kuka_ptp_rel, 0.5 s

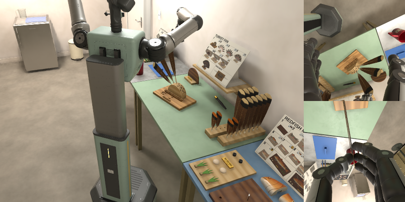R joints 110 32 -109 72 -69 32 -13, 663 -173 416, 6 36 -93, -85 50 14, 0, tips 0 -10 144, 23 5 146, 0 6 146, -23 6 146. L joints 151 30 -128 106 -76 48 -17, 479 200 563, 0 0 -100, 99 16 0, 126, tips 0 76 145, 23 -74 147, 0 -74 147, -23 -74 147. Torso joints 942. Base. Camera -1193 -636 1120, 80 26 -54, 32 -95 1

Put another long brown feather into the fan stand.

R: PTP_REL {A1 -0.72, A2 0.45, A3 0.06, A4 0.46, A5 0.56, A6 -0.63, A7 0.02}
